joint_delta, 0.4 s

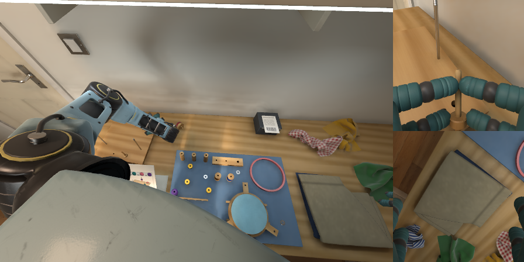R joints 85 94 -86 113 90 -88 -41, 378 -440 323, 0 0 -100, 50 87 1, 112, tips 19 -66 131, 19 66 131, -19 66 131, -19 -66 131. L joints 59 47 -122 80 22 -86 -112, 417 497 81, 24 87 -44, 97 -23 8, 0, tips 19 8 108, 19 -8 108, -19 -15 109, -19 15 109. Torso joints 843. Base. Head 29 57. Camera 114 33 749, 47 26 -84, 48 -88 0

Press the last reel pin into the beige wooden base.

R498500498500499503500500i500500500r500500500 L450480472437372497503501t500500500i500500500m500501499r500498499 T502 B500500500 E500499
